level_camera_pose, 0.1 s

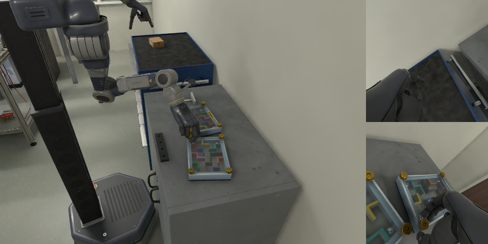R 24 593 704, 0 100 0, 63 0 -78, 28, tips 15 25 125, 24 68 125, 6 68 125, -10 41 65, -22 40 59. L -221 341 1310, 0 100 0, -94 0 -33, 71, tips 15 12 123, 15 -104 124, 6 -44 74, -10 -41 66, -21 -39 60. Base. Camera 643, 0 60 80, 100 0 0
R506648426500600500563500422028t500500500i500500500m500500500r500500500l500500500 L445585577500600500406500467071t500500500i500500500m500500500r500500500l500500500 B500500500

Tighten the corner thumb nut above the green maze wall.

Ri501499500l501499501 Lt500500501i500498500r501500500
